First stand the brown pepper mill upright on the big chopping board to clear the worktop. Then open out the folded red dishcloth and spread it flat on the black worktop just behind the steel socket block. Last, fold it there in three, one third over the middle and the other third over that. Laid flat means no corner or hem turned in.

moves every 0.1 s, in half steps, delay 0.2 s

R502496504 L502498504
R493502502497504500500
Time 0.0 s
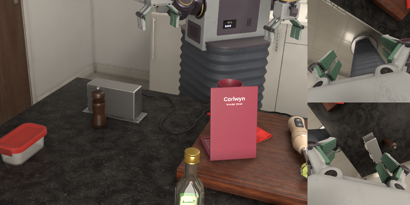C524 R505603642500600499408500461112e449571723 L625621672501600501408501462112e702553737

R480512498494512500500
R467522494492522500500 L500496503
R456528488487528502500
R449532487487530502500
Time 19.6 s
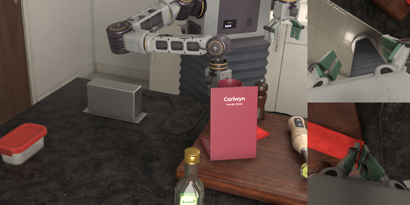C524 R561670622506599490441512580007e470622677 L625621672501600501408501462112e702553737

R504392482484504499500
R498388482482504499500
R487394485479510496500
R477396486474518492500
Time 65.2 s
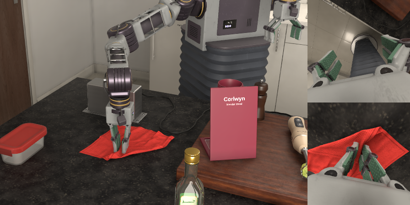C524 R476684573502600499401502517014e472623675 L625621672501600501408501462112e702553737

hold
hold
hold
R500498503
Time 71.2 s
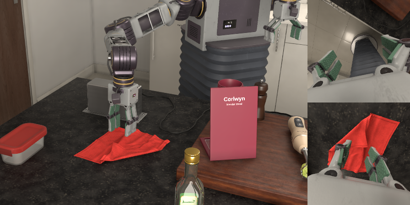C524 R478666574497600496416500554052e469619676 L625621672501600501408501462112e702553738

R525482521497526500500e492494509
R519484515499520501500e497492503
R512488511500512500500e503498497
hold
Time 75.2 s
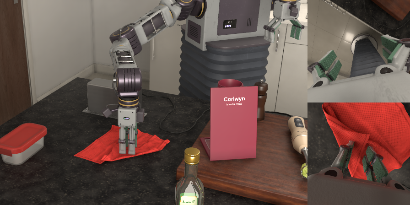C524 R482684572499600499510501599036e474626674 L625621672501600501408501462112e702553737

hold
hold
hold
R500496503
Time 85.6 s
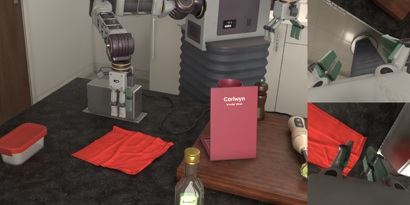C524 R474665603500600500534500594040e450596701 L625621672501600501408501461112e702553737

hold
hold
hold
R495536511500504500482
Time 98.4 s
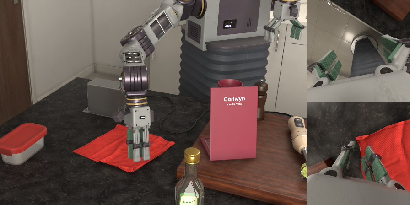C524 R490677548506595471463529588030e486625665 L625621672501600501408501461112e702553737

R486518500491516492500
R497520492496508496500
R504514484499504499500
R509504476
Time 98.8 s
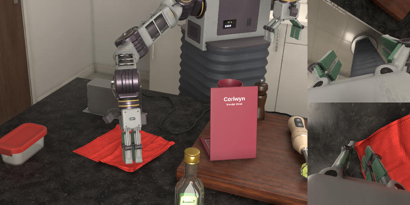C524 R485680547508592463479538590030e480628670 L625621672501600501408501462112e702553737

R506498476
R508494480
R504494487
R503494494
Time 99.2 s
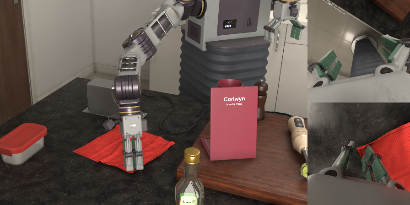C524 R487682541509592463481538590030e488627665 L625621672501600501408501462112e702553737

hold
hold
hold
hold
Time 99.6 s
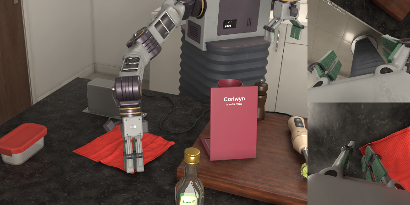C524 R487682539508592463480538590030e492625662 L625621672501600501408501462112e702553737

hold
R502496504
hold
hold
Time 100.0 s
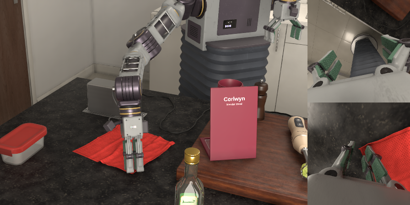C524 R487682539508592463480538590030e492625662 L625621672501600501408501462112e702553737

R502494504
hold
hold
R502500507
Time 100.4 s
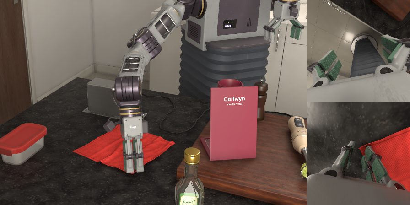C524 R487682539508592463480538590030e492625661 L625621672501600501408501462112e702553737

R502504507
R502504504
R503496506
hold
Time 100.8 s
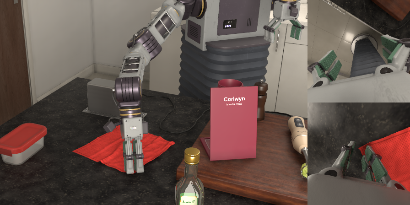C524 R487682539508592462480538590030e492625662 L625621672501600501408501462112e702553737

R500496506
hold
hold
hold
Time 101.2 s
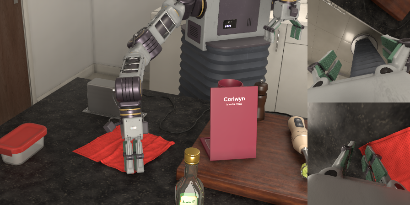C524 R487682539508592463480538590030e493625662 L625621672501600501408501462112e702553737

R502480504
R502464507500498500503
R509450520501494501500
R516448538506488506508
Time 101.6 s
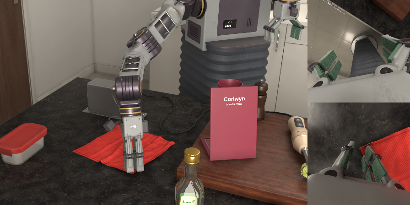C524 R487680539508592463480538590030e492625662 L625621672501600501408501462112e702553737

R521458556507480510500
R529470569512474511507
R532476577513472512500
R534474580513470512506
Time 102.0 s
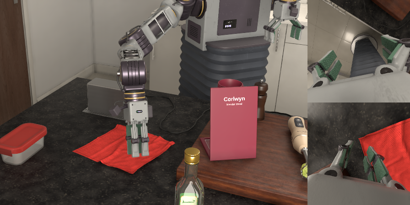C524 R491671547507594467468533589042e484626666 L625621672501600501408501462112e702553737

R535474583516468512500
R533474578516468512507
R533474578514470514500
R534474580516470512507
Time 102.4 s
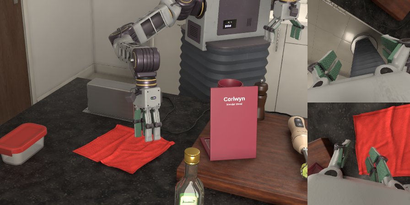C524 R498666564503597477446521581055e474625674 L625621672501600501408501462112e702553737

R532474577514470511500e481484515
R532474577514470511504e482480513
R526478566513476510500
R521482550512480508500
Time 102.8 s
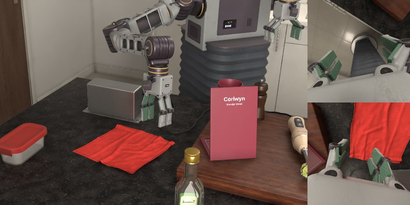C524 R505661580497599486427507568069e467621679 L625621672501600501408501462112e702553737

R513490529
R506494511
hold
hold
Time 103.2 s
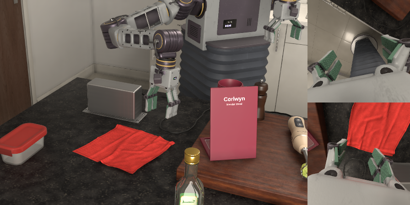C524 R508658589494599491420500560070e464619681 L625621672501600501408501462112e702553737

hold
hold
hold
R501496501
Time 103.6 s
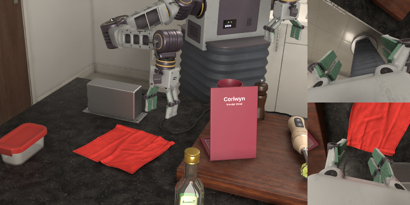C524 R508658589494599492420500560070e464619681 L625621672501600501408501462112e702553737

hold
hold
hold
R506508497500498500490
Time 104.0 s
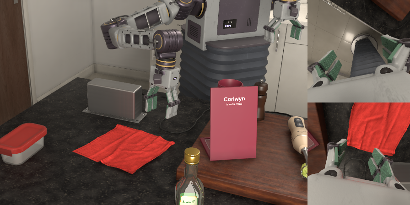C524 R508658589494600492420500560070e465619681 L625621672501600501408501462112e702553737

R512522487504498498473
R516536477507498496500
R519542471507498496466
R519548471507500496500
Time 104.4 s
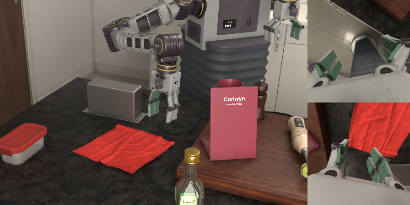C524 R510662586495600494419499559052e467621679 L625621672501600501408501462112e702553737

R519546474506500494492
R514546483504498496500
R507544493
R503538500
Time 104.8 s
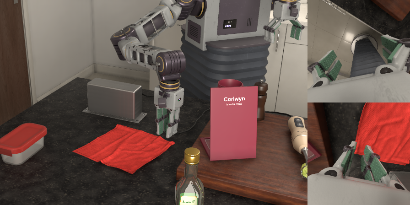C524 R514673580499600500419499558024e475627673 L625621672501600501408501462112e702553737

R500526503
R500510503
R503500503
hold
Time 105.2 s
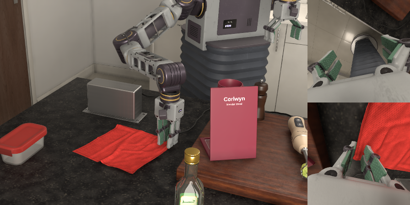C524 R514681579499600501418499558024e477630673 L625621672501600501408501462112e702553737

hold
R500496503
R500500503
R500506503
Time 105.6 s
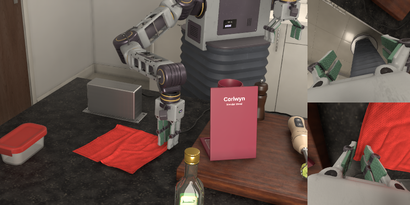C524 R514682579499600501418499558024e478630673 L625621672501600501408501462112e702553737

R502508504
R502508504
R500508503
R500508503
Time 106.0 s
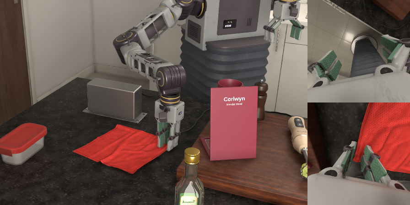C524 R514684579499600501418499558024e478630673 L625621672501600501408501462112e702553737

R502496504
hold
hold
hold
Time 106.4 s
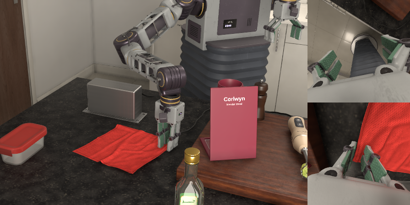C524 R514684579499600501418499558024e478631673 L625621672501600501408501462112e702553737

hold
hold
hold
hold
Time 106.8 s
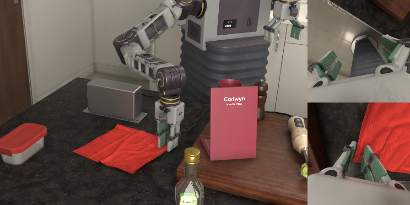C524 R514684579499600501418499558024e478631673 L625621672501600501408501462112e702553737

R500498503500500500476
hold
hold
hold
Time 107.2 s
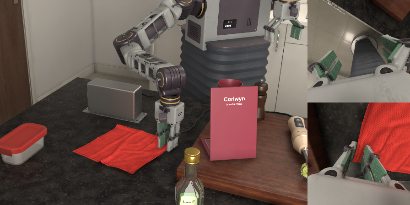C524 R514684579499600501418499558018e478631673 L625621672501600501408501462112e702553737

hold
hold
hold
hold
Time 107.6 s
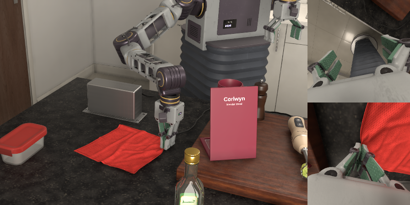C524 R514684579499600500418499558002e478631673 L625621672501600501408501462112e702553737

R497484506499500499500
R492468512
R481454520
R468452530
